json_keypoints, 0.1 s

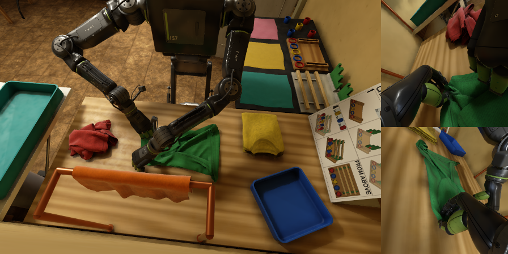R 398 -151 16, 0 1 -100, 58 81 1, 16, tips 15 32 124, 21 61 125, 4 64 125, -13 62 122, -28 64 109. L 546 -134 16, 0 -1 -100, -41 91 -1, 13, tips 16 -36 123, 21 -64 125, 4 -64 125, -13 -61 122, -28 -63 109. Base. Camera 830 92 812, -51 -5 -86, -10 100 0
{"right": {"points": [397.7, -151.6, 136.4, 387.5, -165.2, 16.3, 408.3, -136.1, 16.6], "thumb": [15.3, 31.8, 124.0], "index": [20.7, 61.2, 124.6], "middle": [4.0, 64.0, 124.9], "ring": [-12.7, 61.8, 121.7], "little": [-27.7, 63.6, 109.1]}, "left": {"points": [546.7, -133.1, 135.6, 539.7, -118.9, 15.5, 553.2, -149.0, 15.7], "thumb": [15.7, -36.2, 122.8], "index": [20.9, -63.9, 125.1], "middle": [4.0, -64.5, 125.1], "ring": [-12.7, -61.0, 122.0], "little": [-28.2, -63.0, 108.9]}, "base": [0.0, 0.0, 0.000]}

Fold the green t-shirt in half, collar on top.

{"right": {"points": [397.7, -151.7, 132.3, 391.4, -159.6, 12.3, 403.0, -143.4, 12.3], "thumb": [16.3, 47.8, 119.0], "index": [20.6, 56.2, 122.6], "middle": [4.0, 60.0, 123.9], "ring": [-12.7, 60.4, 121.6], "little": [-27.5, 62.4, 109.1]}, "left": {"points": [546.7, -131.2, 131.3, 542.1, -122.4, 11.3, 550.3, -140.8, 11.4], "thumb": [16.7, -46.2, 119.8], "index": [21.0, -56.9, 123.1], "middle": [4.0, -60.5, 124.1], "ring": [-12.6, -59.2, 121.9], "little": [-28.0, -61.4, 108.9]}, "base": [0.1, 0.0, 0.000]}
